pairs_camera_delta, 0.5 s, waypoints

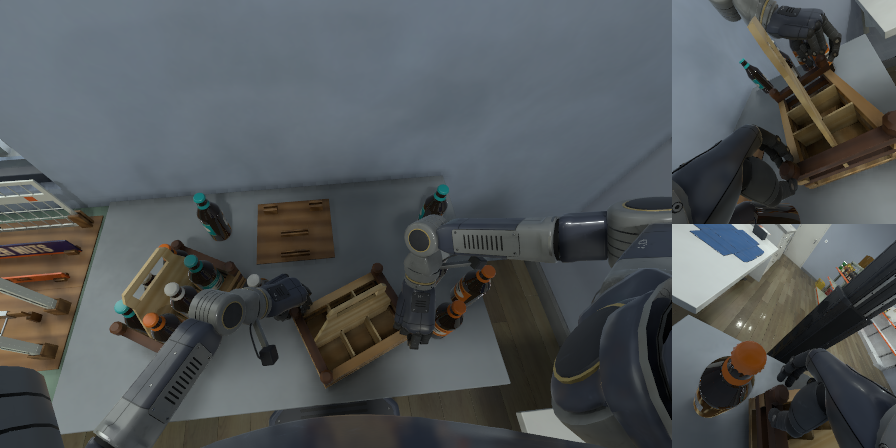R 174 223 728, 0 50 87, -9 86 -50, 38, tips 15 20 125, 24 73 126, 6 73 126, -10 40 66, -21 39 60. L -93 196 746, 0 50 87, -79 53 -30, 19, tips 15 -28 125, 25 -62 126, 6 -62 125, -10 -43 56, -22 -42 51. Base. Head -6 60. Camera 854, 0 -50 -87

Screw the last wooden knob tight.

R: position x=+0 y=+0 z=+0 rotation rx=-0.1 ry=+0.0 rz=+0.0 grip=-30 thumb thumb_x=+0 thumb_y=+10 thumb_z=+0 index index_x=+0 index_y=-13 index_z=+0 middle middle_x=+1 middle_y=-12 middle_z=+0 ring ring_x=+0 ring_y=+0 ring_z=+0 little little_x=+0 little_y=+0 little_z=+0 | L: position x=+0 y=+0 z=+0 rotation rx=+0.0 ry=+0.0 rz=-0.1 grip=-15 thumb thumb_x=+3 thumb_y=-11 thumb_z=-2 index index_x=-2 index_y=+10 index_z=-3 middle middle_x=+0 middle_y=+3 middle_z=-1 ring ring_x=+0 ring_y=+1 ring_z=+0 little little_x=+1 little_y=+1 little_z=+1 | base forward=+0 left=+0 turn_left=+0.0 | head pan=-0.1 tilt=+0.0
